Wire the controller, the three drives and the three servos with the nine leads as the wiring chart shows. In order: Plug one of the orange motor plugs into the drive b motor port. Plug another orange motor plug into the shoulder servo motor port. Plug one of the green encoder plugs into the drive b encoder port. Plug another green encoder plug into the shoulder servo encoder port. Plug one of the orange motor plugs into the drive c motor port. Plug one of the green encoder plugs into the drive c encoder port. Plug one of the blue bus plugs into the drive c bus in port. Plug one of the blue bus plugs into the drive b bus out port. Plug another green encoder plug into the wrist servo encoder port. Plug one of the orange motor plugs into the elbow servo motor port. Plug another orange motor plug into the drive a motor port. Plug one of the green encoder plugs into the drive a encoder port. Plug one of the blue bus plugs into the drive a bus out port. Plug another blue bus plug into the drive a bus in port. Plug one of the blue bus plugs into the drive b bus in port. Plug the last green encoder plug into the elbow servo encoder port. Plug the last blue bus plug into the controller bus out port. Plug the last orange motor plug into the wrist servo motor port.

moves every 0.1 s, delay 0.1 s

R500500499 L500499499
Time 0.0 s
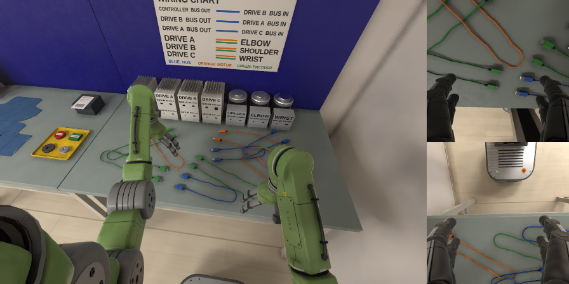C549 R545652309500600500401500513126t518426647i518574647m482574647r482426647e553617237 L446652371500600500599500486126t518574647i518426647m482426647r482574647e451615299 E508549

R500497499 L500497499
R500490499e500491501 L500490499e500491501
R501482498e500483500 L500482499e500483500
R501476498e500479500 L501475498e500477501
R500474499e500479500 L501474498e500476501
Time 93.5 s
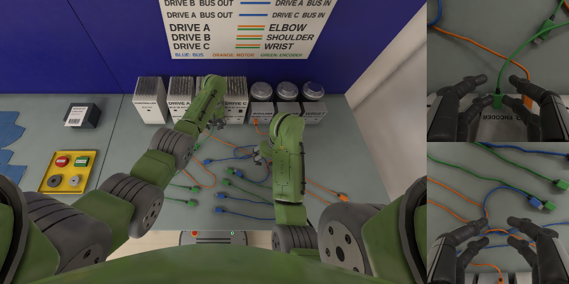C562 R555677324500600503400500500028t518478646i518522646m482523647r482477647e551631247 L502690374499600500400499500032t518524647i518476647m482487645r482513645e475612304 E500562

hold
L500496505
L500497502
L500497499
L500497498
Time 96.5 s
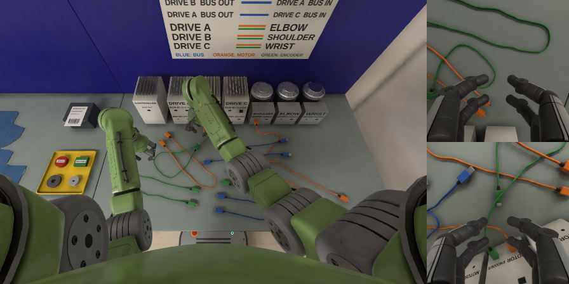C562 R489678359501600502411500545028t518478646i518522646m482523647r482477647e526622291 L431677328500600503400500500028t518522647i518478647m482478647r482522647e451627253 E500562

L500500499
hold
R500500498
R497504490
R492509482
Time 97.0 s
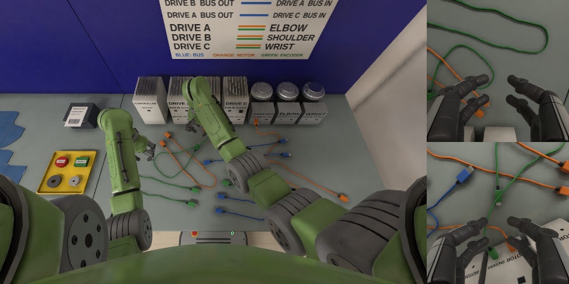C562 R488679358500600502411499545028t518478646i518522646m482523647r482477647e526622290 L431678328500600502400500500028t518522647i518478647m482478647r482522647e451627252 E500562

R488513474
R485516469
R485519468500499500500
R485520470
R488522475
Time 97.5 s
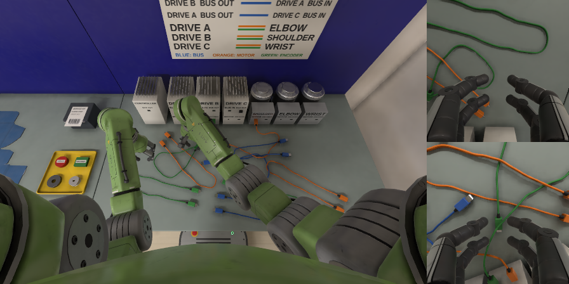C562 R482686346501600502410499545028t518478646i518522646m482523647r482477647e526628282 L430678328500600502400500500028t518522647i518478647m482478647r482522647e451627253 E500562

R492523481
R496521489
R499518495
R501513499
R501508499
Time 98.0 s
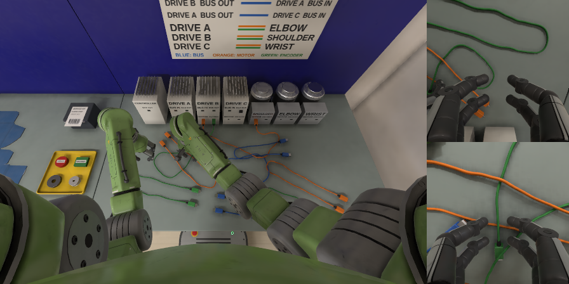C562 R477698338501600502410500544028t518478646i518522646m482523647r482477647e526632277 L431678328500600502400500500028t518522647i518478647m482478647r482522647e451627253 E500562

hold
R501501500
R504501505
R507500511m500499500
R508500514t500500501i500501501
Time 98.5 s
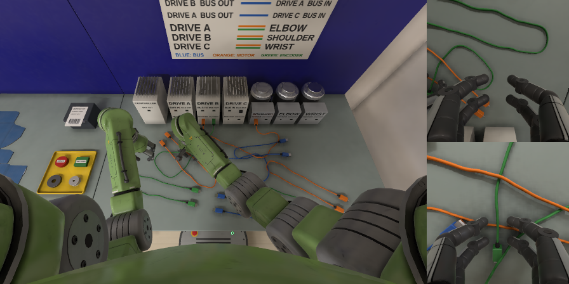C562 R478700340500600502410499544028t518478646i518522646m482523647r482477647e526632278 L431678328500600502400500500028t518522647i518478647m482478647r482522647e451627253 E500562

R508501513
R505501507
R503502501
R502502498
hold
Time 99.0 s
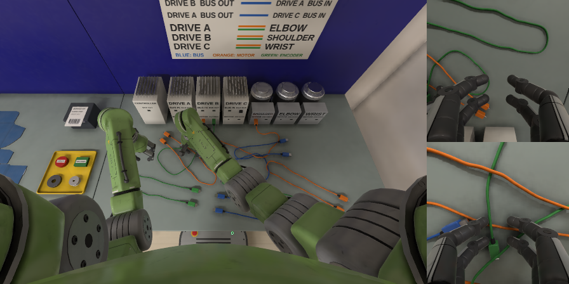C562 R480700344500600502410499544028t519478647i518522647m482522647r482477647e526631281 L431678328500600502400500500028t518522647i518478647m482478647r482522647e451627253 E500562

hold
hold
Rt500505500i500495500m500495500r500505500
hold
Rm500495500r500505500
Rt500506500i500495500m500494500r500505500
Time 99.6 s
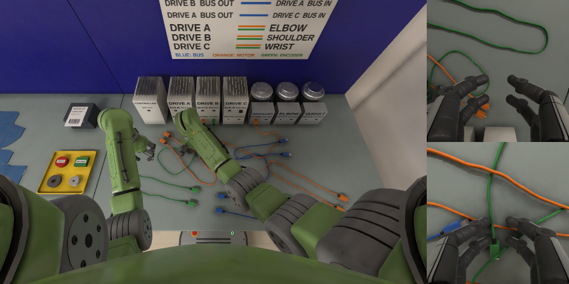C562 R480700344500600502410499544021t518482647i518519647m482519647r482480647e526631281 L430678328500600502400500500028t518522647i518478647m482478647r482522647e451627253 E500562

Rt500505500i500495500m500495500r500505500
Rt500505500i500495500m500495500r500506500
Rt500505500i500495500m500494500r500506500
Rt500505500i500495500m500494500r500506500
Rt500505500i500495500m500494500r500506500
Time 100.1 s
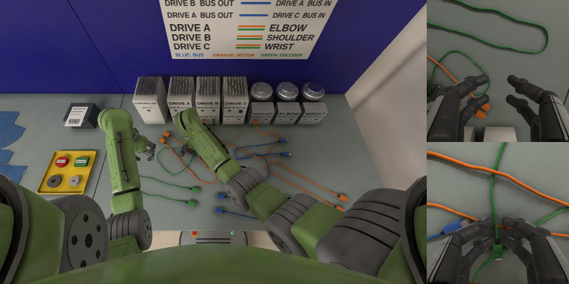C562 R480700344500600502410500544009t518488647i518513647m482512647r482487647e526631281 L430678328500600502400500500028t518522647i518478647m482478647r482522647e451627253 E500562

Rt500505500i500495500m500494500r500506500
Rt500505500i500495500m500496499r500502499
Rt500505500i500495500m500499499r500501499
Rt500506500i500494500
Rt500507499i500493499
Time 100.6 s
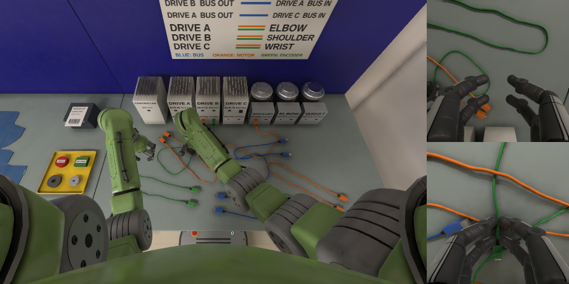C562 R480700344500600502410499544000t518492648i518509648m482509647r482489647e526631281 L430678328500600502400500500028t518522647i518478647m482478647r482522647e451627253 E500562

Rt500503499i500495499
Rt500515492i500480490m500481492r500518492
Rt500527484i500464477m500466479r500534480
Rt500536475i500454462m500455465r500544466
hold
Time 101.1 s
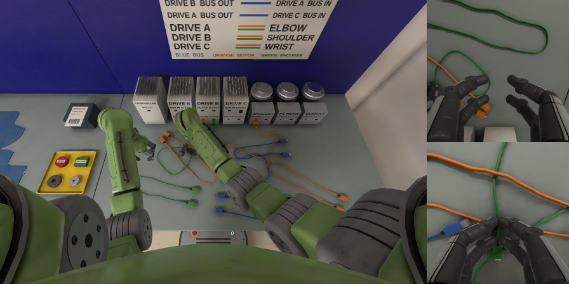C562 R480700344500600502410499544000t518494647i518506647m482508647r482491646e526631281 L430678328500600502400500500028t518522647i518478647m482478647r482522647e451627253 E500562

Rt500532477i500457465m500457466r500542467
Rt500530479i500459467m500459469r500541470
Rt500527482i500463473m500463474r500535476
Rt500525484i500464475m500468478r500532479
R502503498t501526483i500463474m500467477r500533478
